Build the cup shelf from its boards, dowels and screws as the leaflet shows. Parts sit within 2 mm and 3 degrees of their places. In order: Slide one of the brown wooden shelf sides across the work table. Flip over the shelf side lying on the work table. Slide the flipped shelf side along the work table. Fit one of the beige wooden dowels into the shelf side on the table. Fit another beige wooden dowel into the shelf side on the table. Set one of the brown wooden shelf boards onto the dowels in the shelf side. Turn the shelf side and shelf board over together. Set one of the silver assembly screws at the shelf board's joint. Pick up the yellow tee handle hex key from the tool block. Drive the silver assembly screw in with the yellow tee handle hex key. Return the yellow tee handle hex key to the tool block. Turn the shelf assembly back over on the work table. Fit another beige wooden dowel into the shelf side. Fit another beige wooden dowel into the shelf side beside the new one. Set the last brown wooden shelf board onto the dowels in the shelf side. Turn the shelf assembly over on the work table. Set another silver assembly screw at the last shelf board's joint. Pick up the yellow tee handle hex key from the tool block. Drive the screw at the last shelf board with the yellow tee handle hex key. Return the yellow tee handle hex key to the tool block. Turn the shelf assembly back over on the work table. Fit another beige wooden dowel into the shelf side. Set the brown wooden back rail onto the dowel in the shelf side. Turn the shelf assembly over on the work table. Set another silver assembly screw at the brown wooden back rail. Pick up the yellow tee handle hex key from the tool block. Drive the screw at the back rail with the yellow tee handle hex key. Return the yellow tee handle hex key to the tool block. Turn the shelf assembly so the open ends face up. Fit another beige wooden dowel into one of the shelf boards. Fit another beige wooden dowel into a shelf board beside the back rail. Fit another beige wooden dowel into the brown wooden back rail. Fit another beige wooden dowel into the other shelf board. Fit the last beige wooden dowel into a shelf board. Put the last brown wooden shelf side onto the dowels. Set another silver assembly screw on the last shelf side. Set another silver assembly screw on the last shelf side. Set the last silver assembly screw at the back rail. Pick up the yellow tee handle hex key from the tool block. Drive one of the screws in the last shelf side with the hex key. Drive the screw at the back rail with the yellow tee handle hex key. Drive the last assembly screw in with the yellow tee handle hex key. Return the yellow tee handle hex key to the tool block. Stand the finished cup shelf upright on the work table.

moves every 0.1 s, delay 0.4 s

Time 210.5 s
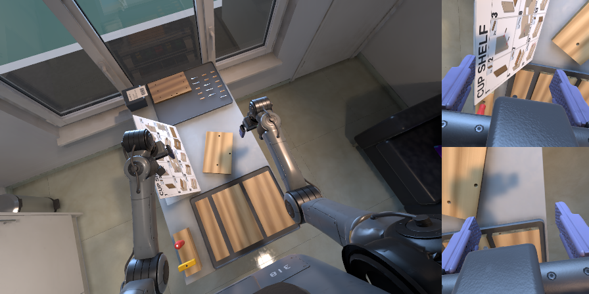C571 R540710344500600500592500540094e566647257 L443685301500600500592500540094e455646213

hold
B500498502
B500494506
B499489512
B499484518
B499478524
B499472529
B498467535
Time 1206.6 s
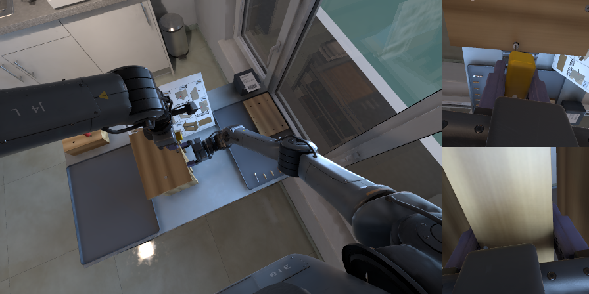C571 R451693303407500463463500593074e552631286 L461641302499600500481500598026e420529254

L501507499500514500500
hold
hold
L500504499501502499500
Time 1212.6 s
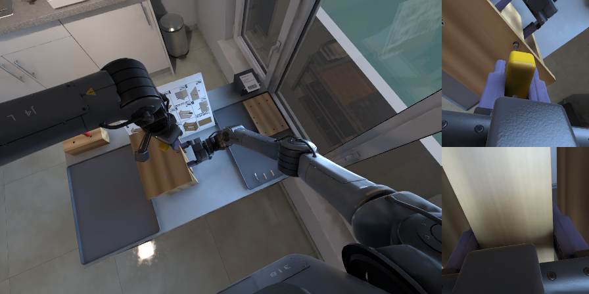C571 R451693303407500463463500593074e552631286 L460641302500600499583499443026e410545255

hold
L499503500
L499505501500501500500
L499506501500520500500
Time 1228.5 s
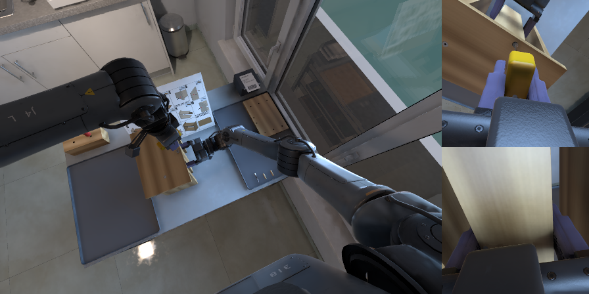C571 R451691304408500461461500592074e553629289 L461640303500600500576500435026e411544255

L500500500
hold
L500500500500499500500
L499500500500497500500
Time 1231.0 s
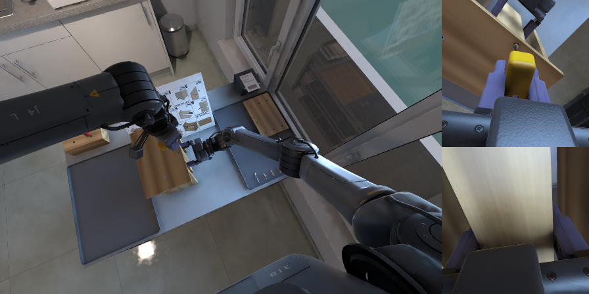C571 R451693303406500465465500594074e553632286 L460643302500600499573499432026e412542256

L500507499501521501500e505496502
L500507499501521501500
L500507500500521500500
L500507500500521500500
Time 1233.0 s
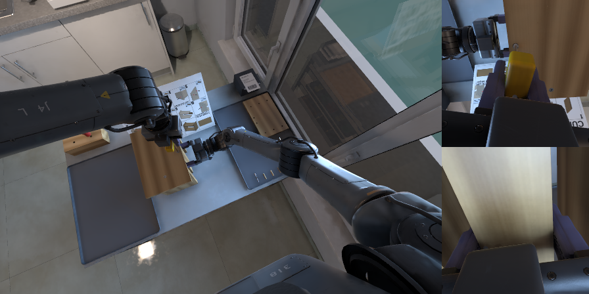C571 R451691304407500463463500593074e554630288 L461642304500600499400500500026e422530255

L501507498501555499500
L500507498500555500500e500503502
L500508498500555500500e498506502
L500508498500555499500e499503501
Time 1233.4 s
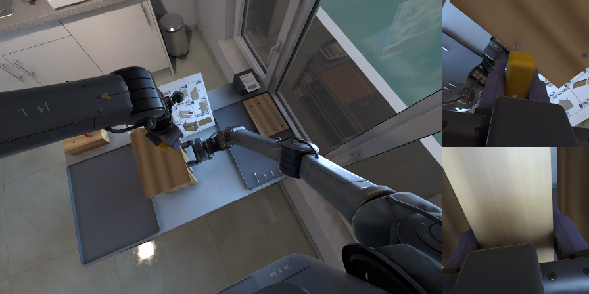C571 R451693303406500465465500594074e554632285 L460643303500600499429500570026e420531255

L500508498500554499500
L500508498501551500500
L500507498501534500500
hold
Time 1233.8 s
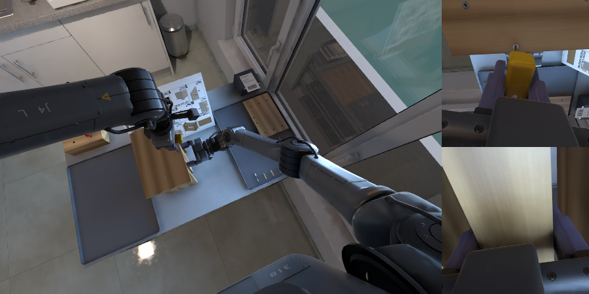C571 R451691304407500463463500593074e554630288 L461642304500600499496501600026e422530255

hold
hold
L500504498500502501500
L500501498500500501500
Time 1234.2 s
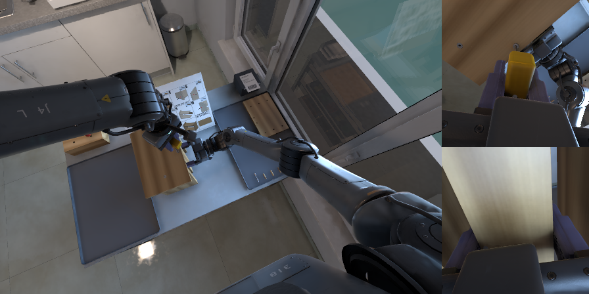C571 R450693303406500465465500594074e553632285 L460644302500600500557500582026e422529255

L500497499500500500500
L500495499500497500500
L500494499499479500500
L500498500499458500500
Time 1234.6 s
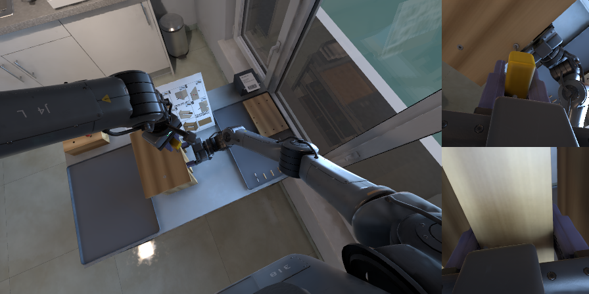C571 R450693303406500465465500594074e553632285 L460643302500600500558500582026e422528255

L501500501500449500500
L501501500500448501500
L500500500500448501500
L500500501500447500500
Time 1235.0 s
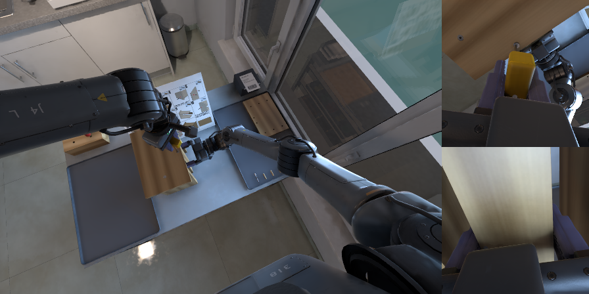C571 R451693303407500463463500593074e552631286 L460642302500600500536500593026e421529254

L500500501500447500500e493512501
L499501501500448501500
L499500500500448501500
L500500500500447500500
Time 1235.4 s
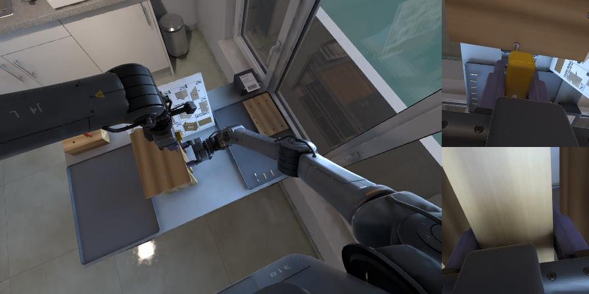C571 R451693303407500463463500593074e552631286 L461642302500600500458500591026e416535255

L500500501500447500500
L499501500500448500500e495511501
L499501499500448501500
L499501499500447501500e499502500
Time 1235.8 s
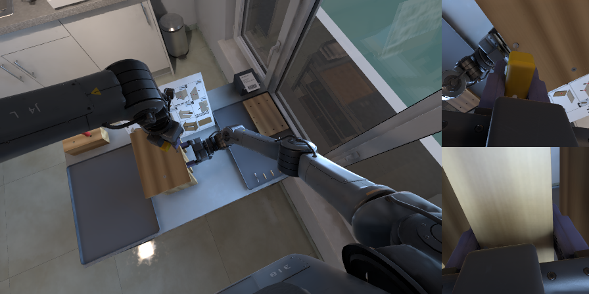C571 R451693303407500463463500593074e552631286 L460641303500600499405500532026e413541256

L499501499500447500500e499500499
L499500499500448500500e499499499
L499500499500448500500e500500500
L499500500500447501500e499502500
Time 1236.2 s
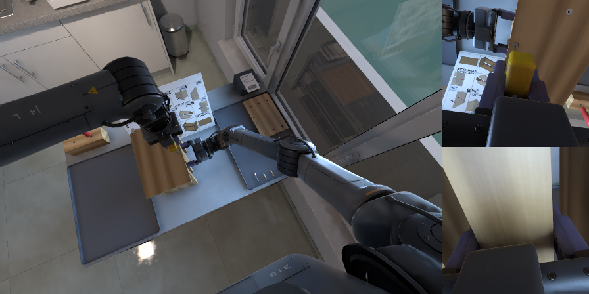C571 R451691304408500461461500592074e552629289 L461641304500600499413499451026e412545256

L499500499500447500500e500499500
L500500499500448500500
L500499499500448500500e500499500
Re502502501 L500500499499447500500e501499500
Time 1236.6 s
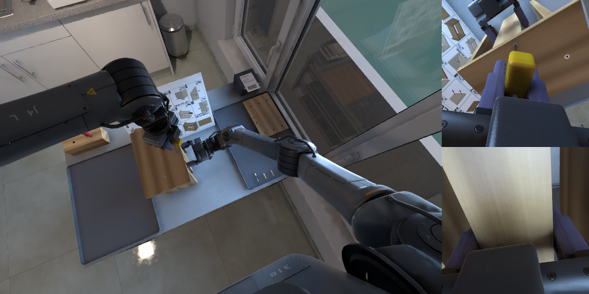C571 R451693303407500463463500593074e552631286 L460642303500600499474499404026e410546256

L500500499500447500500e501499500
L500500499500447500500e500500500
L500499499500447500500
L500500499500451500500e499505500
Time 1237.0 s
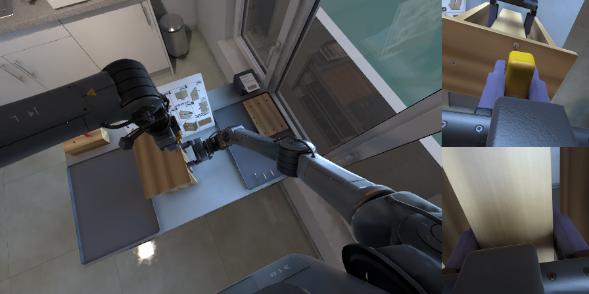C571 R447691304407500463463500593074e548629288 L456640304500600500552500414026e406545257

L500500499500470500500
L500500500500490500500
hold
hold
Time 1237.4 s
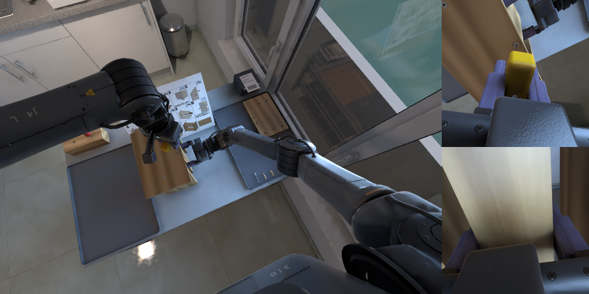C571 R447691304407500463463500593074e548629288 L456640303501600500598499479026e405546257

L500500499500498500500
L501501499500497500500
L500502500500498500500
L500502500
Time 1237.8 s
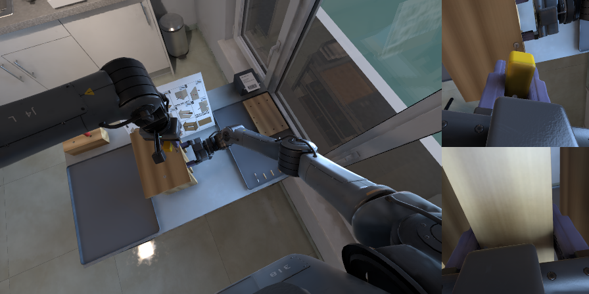C571 R451693303407500463463500593074e552631286 L460642302500600500600500496026e409548255

L500503500
L500503499
L500504499
L500503499
